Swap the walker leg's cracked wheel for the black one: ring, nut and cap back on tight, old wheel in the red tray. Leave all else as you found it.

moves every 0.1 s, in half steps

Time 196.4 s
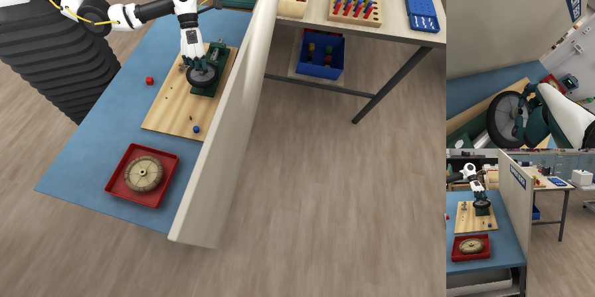C563 R478633402500600500526500403008t518530606i524562608m506545563r490543556l478542551e392600426

R498496498500388500500i496501500m500500506r500499503l501497504
R498496498500382500500i496501500m500500506r500498506l500499504
R500494500500382498500t500500501m500500505r500499504l500500502
R502496500502384498500i498500500m500499505r499500504l500500502
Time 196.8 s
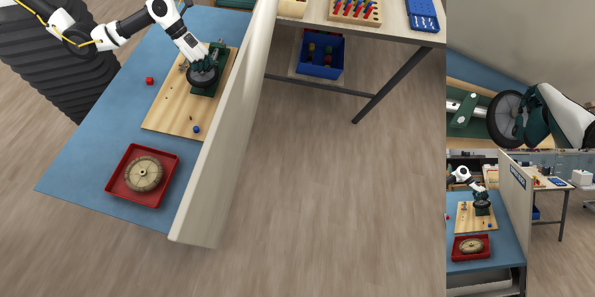C563 R478633401499600499589500455008t518531606i520563608m506544571r490541562l478540555e379609410

R502496502502388500500r500500502
R500496502502394500500r500500502l501500502
R502494502502398498500i499500500r500500502
R502494502502402498500l500500502
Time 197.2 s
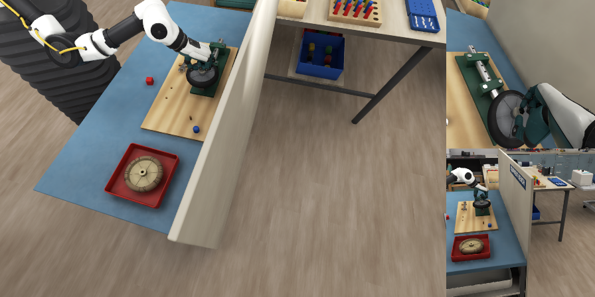C563 R479633401500600499594501533007t518531607i518563608m506544574r490541565l479540557e379603393

R500494502502408500500r500499501
R500494502502414500500r500499501
R500494502504428501500l501500501
R499494504502440500500
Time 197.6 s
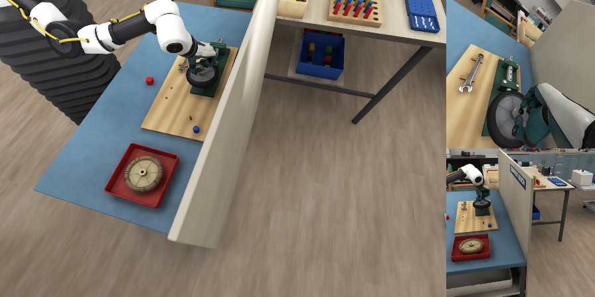C563 R479633402500600500558500582007t518531607i518563608m506544574r490540566l478539559e389592393

R497494504500444500500
R497494504500450500500
R495494503500470500500
hold
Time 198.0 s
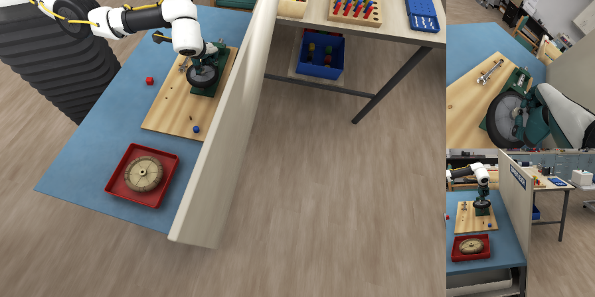C563 R480633402500600500527500596007t518531607i518563608m506544574r490540566l479539559e400581400

hold
hold
hold
R498496502500502500500t500505500i501495500
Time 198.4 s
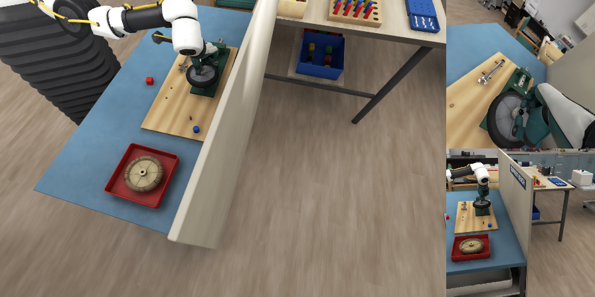C563 R479633402500600500527500596007t518531607i518563608m506544574r490540566l479539559e400581400

R498496502500504500500
R496496501500504500500i501495500
R494496501500508500500t500498499
R496496499500528500500t500502497i500496497m500500499r500500499
